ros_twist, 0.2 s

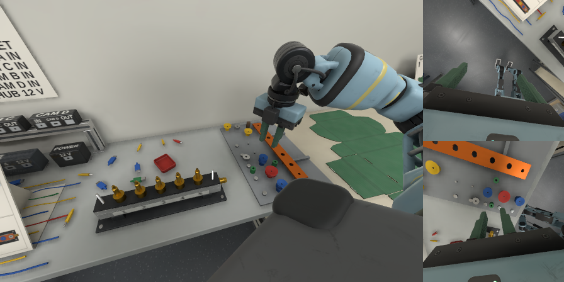R 361 -416 144, 1 0 -100, -100 -7 -1, 28. L 399 290 291, 0 0 -100, 0 -100 0, 110. Base. Head -40 40. Camera 188 -55 445, 59 -49 -64, -64 -77 0

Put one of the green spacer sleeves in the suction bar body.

right_twist: {linear: {x: -0.054, y: -0.174, z: -0.113}, angular: {x: 0.03, y: -0.02, z: -0.37}}
right_gripper: {position: 0.028}
left_twist: {linear: {x: 0.000, y: 0.000, z: 0.000}, angular: {x: 0.00, y: 0.00, z: 0.00}}
left_gripper: {position: 0.110}
cmd_vel: {linear: {x: 0.000, y: 0.000}, angular: {z: 0.00}}
head: {pan: 0.00, tilt: 0.00}
